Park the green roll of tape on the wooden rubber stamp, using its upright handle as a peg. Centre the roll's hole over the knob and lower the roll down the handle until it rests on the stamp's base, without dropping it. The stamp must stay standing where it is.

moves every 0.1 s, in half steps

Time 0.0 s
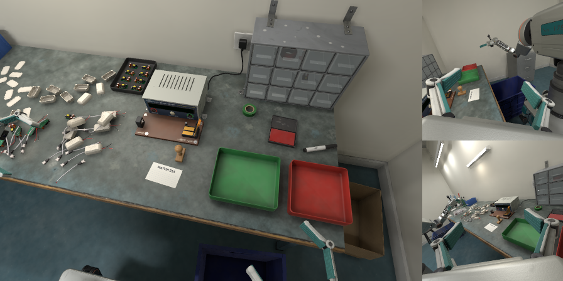C559 R530630267444507583583514555144e510672171 L362636329589507456456535417144e273675292

hold
R501508502 L500508500e488500502
R501524502498500501500e503504485 L501526502498500501500e468504504
R500544504e502514476 L500548504e454518508
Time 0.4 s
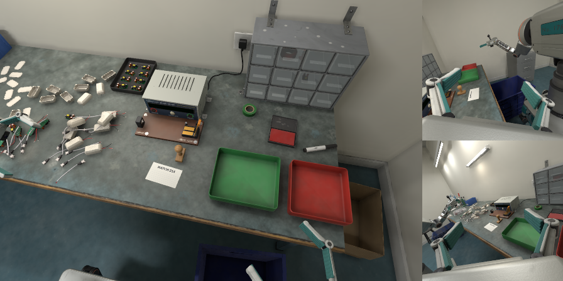C559 R530631267444507583583514555144e510672171 L362637329589507456456535417144e271675292

R500564504496500500500e500524472 L500568504496500500500e448532509
R500574504e497534479 L500576504e450544510
R502572503498500501500e497540486 L499574503e459550512
R501564502e495542491 L499564503e467554514
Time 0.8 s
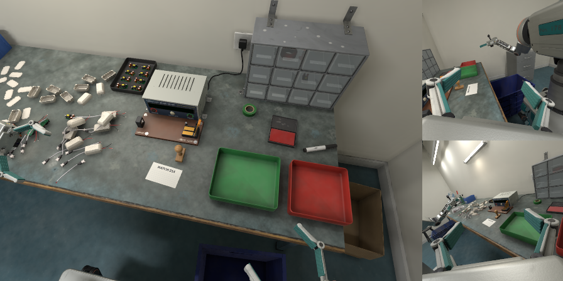C559 R530643268444509583583515554144e509677167 L362650329589507456456534417144e263681294

R500556500e495544496 L500558500e472556516
R499554498e495544498 L500554500e475556517
R499550498e495544498 L499548498e475554517
R500542496502500499500e496544500 L498538497502500499500e475550521
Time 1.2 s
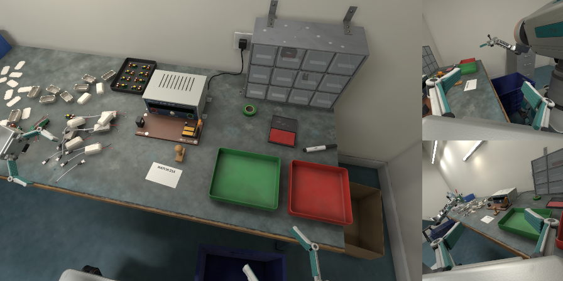C559 R530652268444509583583515554144e509683166 L362659329589507456456534417144e259690297

R498526497504500500500e497538502 L499520494503500498500e477542524
R497508495 L500504496e483522519
R498498497504500500500
L499494498502500499500
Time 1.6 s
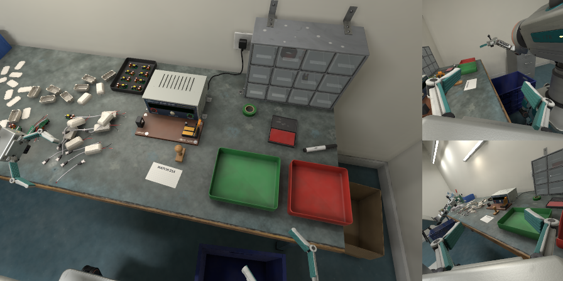C559 R529653267444507583583514554144e508688166 L362659329590507456457536417144e256694300

hold
hold
hold
R501504513497502499460
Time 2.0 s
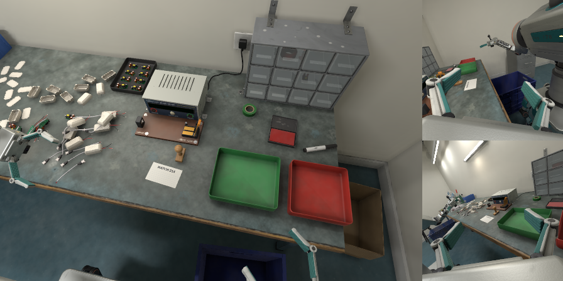C559 R530654267444507583583513554144e508688166 L362660329590507456457536417144e256694300

R501508530495506498460
R501512559491512496460
R501516587488516495468 L500502500
R501520615485520495500
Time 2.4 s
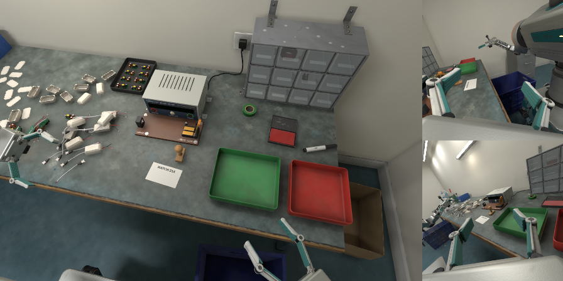C559 R530655277450512585586514549093e510688168 L362660329590507456457536417144e256694300

R500520633484522493500
R500520645484522493500
R500516650484522493500
R501516651484524493500
